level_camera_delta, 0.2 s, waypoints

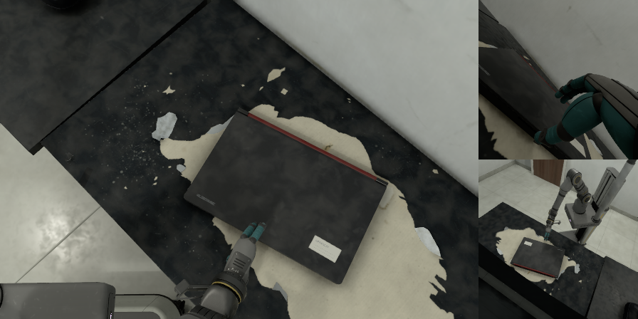R 21 946 171, 23 88 41, 43 -47 77, 60, tips 13 3 105, 18 76 106, 3 76 105. Camera 1030, 0 94 35, 100 0 0

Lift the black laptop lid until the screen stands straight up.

R506510501509500495501t500500500i500500500m500500500
